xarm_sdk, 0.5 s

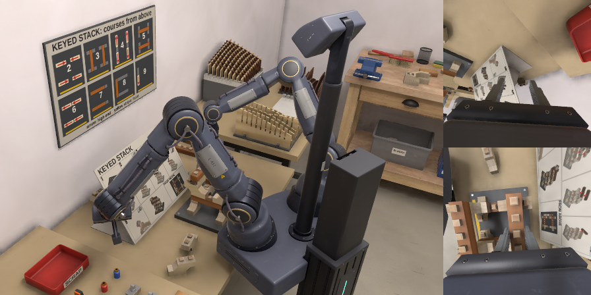R 417 68 175, -8 19 -98, 91 42 1, 29. L 348 483 173, 58 -28 -77, 42 91 -1, 54. Base. Camera -668 946 1105, 64 -57 -52, -63 -77 6
right.set_servo_cartesian([416.9, 68.3, 174.5, 179.6, -11.9, 114.9])
right.set_gripper_position(223)
left.set_servo_cartesian([347.9, 482.9, 173.1, -179.3, 39.8, 155.5])
left.set_gripper_position(418)
base.move(0.0, 0.0, 0.0)

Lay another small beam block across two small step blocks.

right.set_servo_cartesian([413.5, 65.1, 170.0, 179.7, -11.8, 115.4])
right.set_gripper_position(1)
base.move(0.0, -0.1, 0.0)
